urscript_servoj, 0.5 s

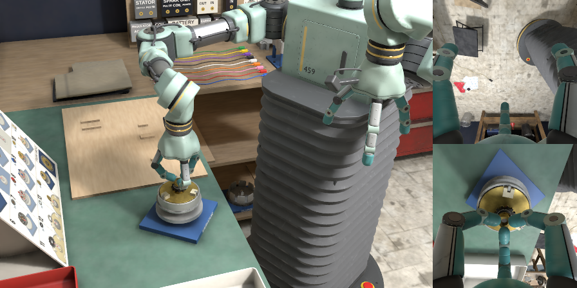R joints 86 23 -87 88 -132 115 83, 533 -99 895, -2 -5 -100, -56 83 -3, 14, tips 0 -16 132, 12 8 132, -13 7 131. L joints 128 53 -99 111 -106 128 -76, 401 274 1133, 0 0 -100, 0 -100 0, 142, tips 0 82 147, 71 -41 147, -71 -41 147. Torso joints 328. Base. Camera 1159 588 1601, -62 -57 -54, -68 73 2
servoj([1.5025, 0.3939, -1.5225, 1.5279, -2.3029, 2.0067, 1.4463]) # right
rq_move(230) # right
set_thumb([0.000, -0.016, 0.132]) # right
set_index([0.012, 0.008, 0.132]) # right
set_middle([-0.013, 0.007, 0.131]) # right
servoj([2.2345, 0.9200, -1.7250, 1.9340, -1.8559, 2.2254, -1.3263]) # left
rq_move(0) # left
set_thumb([0.000, 0.082, 0.147]) # left
set_index([0.071, -0.041, 0.147]) # left
set_middle([-0.071, -0.041, 0.147]) # left
set_torso([0.328])
set_base([0.000, 0.000, 0.0000])

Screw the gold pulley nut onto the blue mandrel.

servoj([1.3865, 0.3966, -1.3334, 1.5052, -2.4671, 2.1720, 2.3878]) # right
rq_move(254) # right
set_thumb([0.000, -0.009, 0.128]) # right
set_index([0.004, 0.004, 0.126]) # right
set_middle([-0.002, 0.000, 0.123]) # right
servoj([2.2342, 0.9204, -1.7244, 1.9355, -1.8556, 2.2249, -1.3246]) # left
set_base([0.000, 0.000, -0.0002])
